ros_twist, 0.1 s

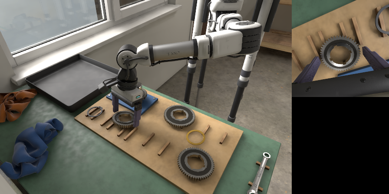R 828 -149 39, 18 -2 -98, -23 -97 -2, 104. Camera 1232 205 545, -66 -43 -62, -53 85 -3

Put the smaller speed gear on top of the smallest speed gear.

twist: {linear: {x: 0.000, y: 0.000, z: 0.000}, angular: {x: 0.00, y: 0.00, z: 0.00}}
gripper: {position: 0.104}
